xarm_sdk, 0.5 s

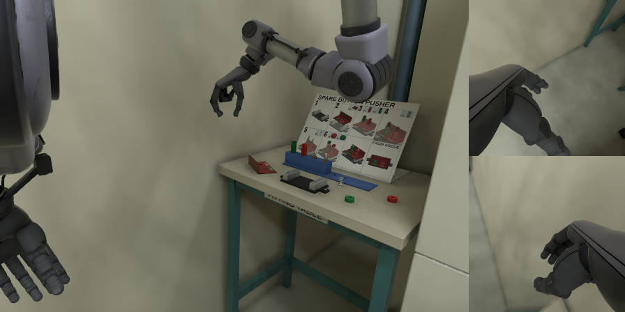R 412 -274 1111, 0 0 -100, 69 72 0, 32, tips 15 23 125, 23 71 126, 5 70 125, -11 40 66, -27 38 60. L 129 230 934, -52 -32 -79, -84 1 54, 96, tips 15 12 123, 26 -105 124, 5 -106 125, -16 -106 122, -40 -102 103. Base. Camera -317 227 1253, 77 -56 -30, -58 -81 1
right.set_servo_cartesian([412.2, -274.2, 1111.4, 179.9, 0.0, 136.2])
right.set_gripper_position(285)
right.move_thumb(14.6, 23.1, 124.5)
right.move_index(22.6, 70.5, 125.7)
right.move_middle(5.0, 70.1, 125.4)
right.move_ring(-11.3, 40.4, 66.0)
right.move_little(-27.1, 37.7, 59.5)
left.set_servo_cartesian([128.6, 230.2, 933.9, 145.6, -16.1, -80.2])
left.set_gripper_position(850)
left.move_thumb(15.0, 12.0, 123.1)
left.move_index(25.9, -105.4, 124.4)
left.move_middle(5.0, -106.2, 125.3)
left.move_ring(-16.1, -106.3, 121.7)
left.move_little(-39.7, -102.0, 103.2)
base.move(0.0, 0.0, 0.0)

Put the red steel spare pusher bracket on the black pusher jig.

right.set_servo_cartesian([412.7, -274.5, 1111.5, 180.0, 0.0, 136.2])
right.move_thumb(14.9, 22.7, 124.3)
right.move_index(22.4, 70.0, 125.1)
right.move_middle(5.0, 70.1, 125.7)
right.move_ring(-11.3, 40.6, 66.1)
right.move_little(-27.1, 37.3, 59.5)
left.set_servo_cartesian([129.2, 229.9, 934.0, 145.6, -16.1, -80.2])
base.move(130.1, -33.8, -12.5)
